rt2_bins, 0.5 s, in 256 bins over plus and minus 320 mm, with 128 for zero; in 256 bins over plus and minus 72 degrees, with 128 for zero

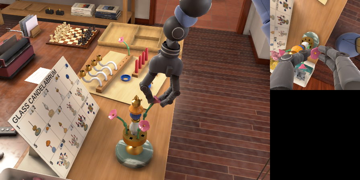R 526 -412 260, 15 -3 -99, -92 35 -15, 19, tips 0 -21 176, 15 19 178, -15 21 178. Base. Camera 961 223 861, -38 -71 -59, -89 46 3

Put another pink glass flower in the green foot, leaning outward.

0 128 128 126 128 128 128 248 128 128 128 128 128 128 128 128 128 128 128 128
